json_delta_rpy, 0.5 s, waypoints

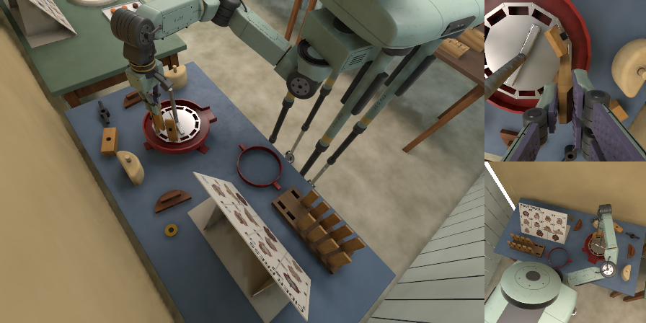R 732 -106 243, 0 0 -100, 86 51 0, 11. Base. Camera 804 453 840, -33 -39 -86, -87 47 12

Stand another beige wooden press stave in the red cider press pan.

{"arm": {"position": {"x": 0.5, "y": 0.8, "z": -34.6}, "rotation": {"roll": 0.1, "pitch": -0.1, "yaw": 0.1}, "grip": 0.00}, "base": {"forward": 0.1, "left": 0.0, "turn_left": 0.0}}
